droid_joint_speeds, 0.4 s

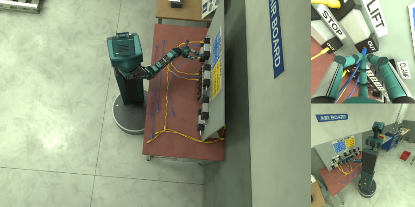R joints -117 25 77 -4 -45 83, -118 607 236, 28 91 -30, 87 -11 48, 0, tips 0 -10 151, 3 1 149, -8 5 151. Torso joints 801. Base. Camera 805 -21 2122, -29 9 -95, 22 98 3

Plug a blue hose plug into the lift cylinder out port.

[0.03, 0.05, -0.10, 0.03, 0.05, -0.03, 1.00, 0.000, -0.020, 0.012, 0.025, 0.015, 0.020, -0.028, 0.016, 0.021, 0.000, 0.000, 0.000, 0.000]
